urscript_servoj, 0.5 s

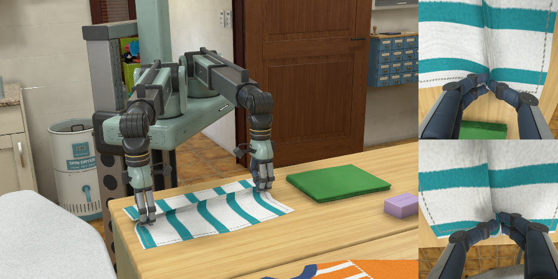R joints 68 87 99 0 -87 -24, 247 -652 865, 1 -1 -100, 72 -70 1, 1, tips 0 7 139, 12 25 145, -12 25 145. L joints -52 88 272 1 -87 8, 475 -382 868, 0 -3 -100, -72 70 -2, 0, tips 0 7 141, 12 -7 144, -12 -6 144. Torso joints 624. Camera 853 -1560 1404, -39 87 -30, 92 40 -4
servoj([1.1843, 1.5247, 0.099, 0.0075, -1.5147, -0.4117]) # right
rq_move(253) # right
set_thumb([0.000, 0.007, 0.139]) # right
set_index([0.012, 0.025, 0.145]) # right
set_middle([-0.012, 0.025, 0.145]) # right
servoj([-0.9078, 1.5403, 0.272, 0.0167, -1.5204, 0.1334]) # left
rq_move(255) # left
set_thumb([0.000, 0.007, 0.141]) # left
set_index([0.012, -0.007, 0.144]) # left
set_middle([-0.012, -0.006, 0.144]) # left
set_torso([0.624])

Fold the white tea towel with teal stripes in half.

servoj([1.1842, 1.5403, 0.100, 0.0043, -1.5366, -0.4286]) # right
rq_move(255) # right
set_thumb([0.000, 0.019, 0.132]) # right
set_index([0.012, 0.009, 0.141]) # right
set_middle([-0.012, 0.011, 0.141]) # right
servoj([-0.9079, 1.5478, 0.272, 0.0154, -1.5288, 0.1460]) # left
set_thumb([0.000, -0.006, 0.135]) # left
set_index([0.012, 0.006, 0.139]) # left
set_middle([-0.012, 0.006, 0.138]) # left
